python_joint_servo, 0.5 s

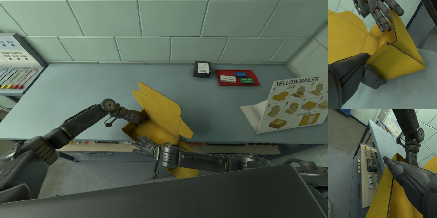R joints 13 27 -73 121 0 -61 37, 281 57 836, 2 12 -99, 70 71 10, 23, tips 47 87 63, 23 120 82, 3 126 90, -15 123 81, -33 102 73. L joints 42 37 -68 77 105 -56 -100, 465 97 817, 16 -23 -96, 37 92 -15, 3, tips 5 -28 103, 17 -40 102, 2 -47 106, -10 -53 102, -22 -65 91. Torso joints 801. Base. Head -7 56. Camera 119 -9 1459, 55 -7 -83, -12 -99 0
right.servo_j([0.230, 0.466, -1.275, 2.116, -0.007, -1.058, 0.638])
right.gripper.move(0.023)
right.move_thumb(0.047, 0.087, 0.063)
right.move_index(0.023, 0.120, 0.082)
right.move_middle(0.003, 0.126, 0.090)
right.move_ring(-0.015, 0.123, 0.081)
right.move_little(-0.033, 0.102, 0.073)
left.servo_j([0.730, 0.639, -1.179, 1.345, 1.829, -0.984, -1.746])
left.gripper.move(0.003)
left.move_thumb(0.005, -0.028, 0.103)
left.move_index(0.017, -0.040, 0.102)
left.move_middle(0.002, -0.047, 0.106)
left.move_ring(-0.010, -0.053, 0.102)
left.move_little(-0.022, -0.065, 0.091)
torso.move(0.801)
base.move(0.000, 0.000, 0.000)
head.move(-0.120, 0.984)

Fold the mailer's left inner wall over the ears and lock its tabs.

right.servo_j([0.264, 0.495, -1.288, 2.122, 0.061, -1.033, 0.590])
right.gripper.move(0.021)
right.move_middle(0.025, 0.123, 0.086)
right.move_little(-0.034, 0.105, 0.070)
left.servo_j([0.716, 0.614, -1.172, 1.286, 1.850, -0.976, -1.752])
left.gripper.move(0.000)
left.move_thumb(0.018, -0.064, 0.084)
left.move_index(0.017, -0.029, 0.096)
left.move_middle(0.004, -0.036, 0.100)
left.move_ring(-0.010, -0.049, 0.101)
left.move_little(-0.023, -0.061, 0.091)
torso.move(0.800)
base.move(0.000, 0.000, -0.001)
